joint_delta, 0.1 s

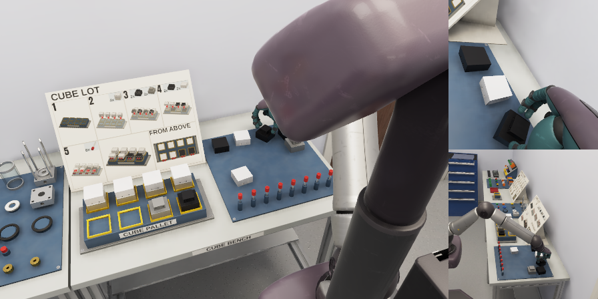R joints 18 50 4 69 37 41 -73, 701 -87 848, 0 0 -100, 85 53 0, 45, tips 15 17 124, 23 77 125, 7 77 125, -10 40 66, -21 39 60. Torso joints 586. Base. Camera -199 336 1602, 72 -22 -65, -31 -95 -2

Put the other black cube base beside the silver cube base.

R501501501501501497498501t500500500i500500500m500500500r500500499l500500500 B500500500
